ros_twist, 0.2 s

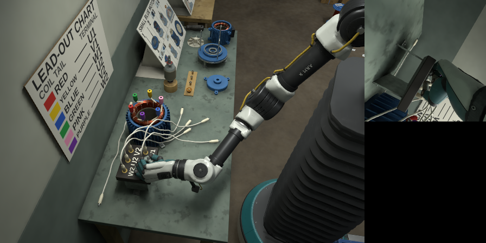R 364 -647 114, -40 -90 -18, 91 -40 -3, 0, tips 15 36 106, 19 55 109, 6 45 63, -10 43 56, -22 42 51. Base. Camera 752 -300 911, -58 -28 -77, -44 90 0

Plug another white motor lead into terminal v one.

twist: {linear: {x: 0.003, y: -0.003, z: 0.022}, angular: {x: 0.00, y: 0.00, z: 0.00}}
gripper: {position: 0.000}
thumb: {thumb_x: 0.000, thumb_y: 0.000, thumb_z: 0.000}
index: {index_x: 0.000, index_y: 0.000, index_z: 0.000}
middle: {middle_x: 0.000, middle_y: 0.000, middle_z: 0.000}
ring: {ring_x: 0.000, ring_y: 0.000, ring_z: 0.000}
little: {little_x: 0.000, little_y: 0.000, little_z: 0.000}
cmd_vel: {linear: {x: 0.000, y: 0.000}, angular: {z: 0.00}}
